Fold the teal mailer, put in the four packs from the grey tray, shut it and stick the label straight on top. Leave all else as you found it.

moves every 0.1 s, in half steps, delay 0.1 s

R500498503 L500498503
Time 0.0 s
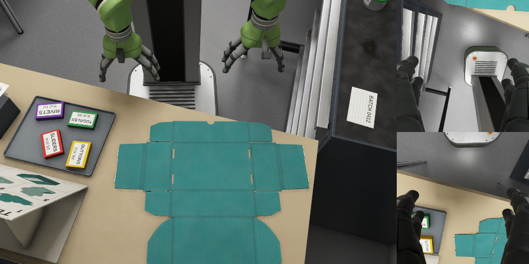C562 R454688396500600500600500501126t518426647i518574647m482574647r482426647e426649463 L537679396500600501400500498126t518574647i518426647m482426647r482574647e523637469

Rt500498499i500503499m500503499r500497499
R499500501t500490495i500510495m500510495r500490495
R499500501t500481488i500520489m500520489r500480489 L499500501
Rt500476483i500524484m500524484r500476484
Rt500482485i500519486m500519486r500481486
Rt500492491
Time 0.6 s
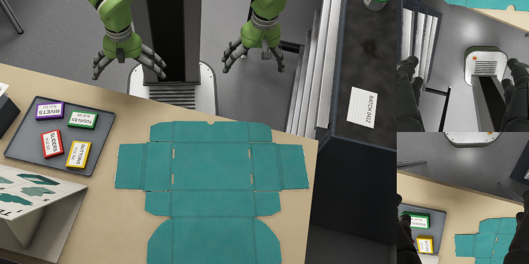C562 R454688396500600500600500501126t518403632i518595634m482595634r482405634e426649463 L537679396500600501400500498126t518574647i518426647m482426647r482574647e523637469

Rt500498497
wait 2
Lt500502499i500498499m500498499r500502499
Lt500510495i500490495m500490495r500510495
Lt500519488i500480489m500480489r500520489
Lt500522484i500476485m500476485r500524485
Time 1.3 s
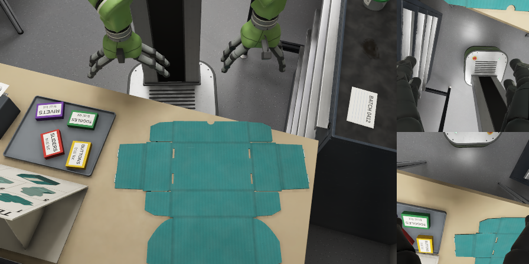C562 R454688396500600500600500501126t518399627i518601629m482601629r482399629e426649463 L537679396500600501400500498126t518580643i518420644m482420644r482580644e523637469

Lt500517486i500481487m500481487r500519487
hold
Li500496496m500496496r500504496
hold
hold
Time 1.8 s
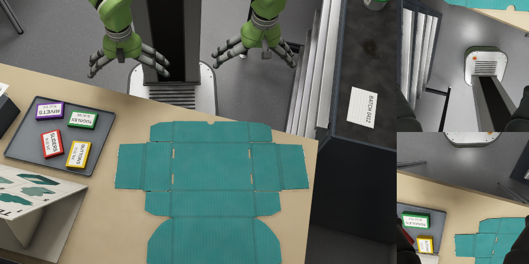C562 R454688396500600500600500501126t518399627i518601629m482601629r482399629e426649463 L537679396500600501400500498126t518601627i518398629m482398629r482602629e523637469

hold
R496500501499496501500
R490502499496490504500
R484502493494484509500
R479502490494478511500
R473502488492472514500
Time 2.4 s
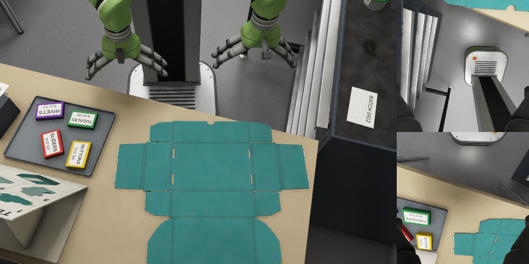C562 R452688395497600498600503508126t518399627i518601629m482601629r482399629e426650464 L537679396500600501400500498126t518601627i518398629m482398629r482602629e523637469

R466502483490464518500
R462502479489458523500
R457498475489454528500
R454494472490448533500
R453490468492442537500
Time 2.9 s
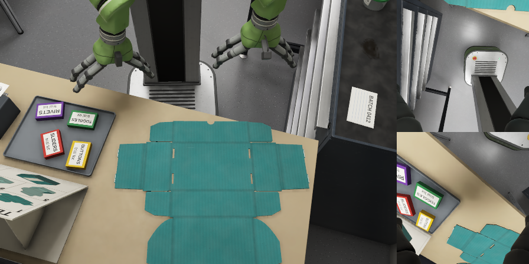C562 R442689389481597486588523542126t518399627i518601629m482601629r482399629e425650466 L537679396500600501400500498126t518601627i518398629m482398629r482602629e523637469

R452486464492436543500
R452478461495430548500
R453470457496428555500
R457464455501426562500
R464456454502422569500
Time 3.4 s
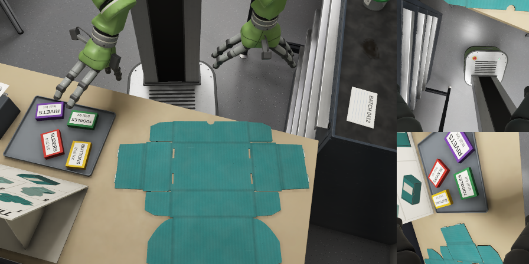C562 R428684377459583462532552579126t518399627i518601629m482601629r482399629e424650470 L537679396500600501400500498126t518601627i518398629m482398629r482602629e523637469

R473448451506420576500
R483442452508422583500
R494436455509422593500e489504523
R508432455511424600500e489506523
R525428457509426607500e489502523
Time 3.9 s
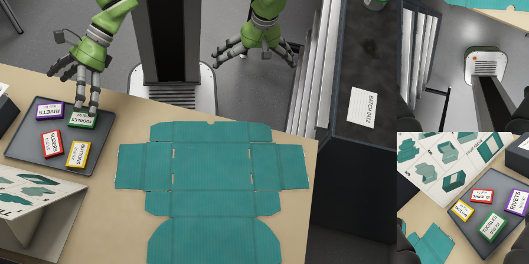C562 R422669363448551431436530571126t518399627i518601629m482601629r482399629e421650474 L537679396500600501400500498126t518601627i518398629m482398629r482602629e523637469

R541430461501434602500e487500524
R553444466491442584500e489500523
R563462470479448553500e492502520
R568478474473454516500
R572494481474454486500
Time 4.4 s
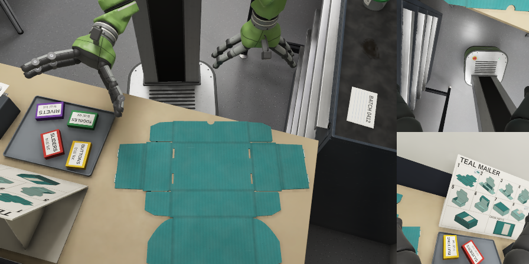C562 R434652351470512405410462524126t518399627i518601629m482601629r482399629e419650479 L537679396500600501400500498126t518601627i518398629m482398629r482602629e523637469

R576504488479450470500
R576504494483448472500
R576488496484448485500
R572464498480450506500
R566444498473454530500
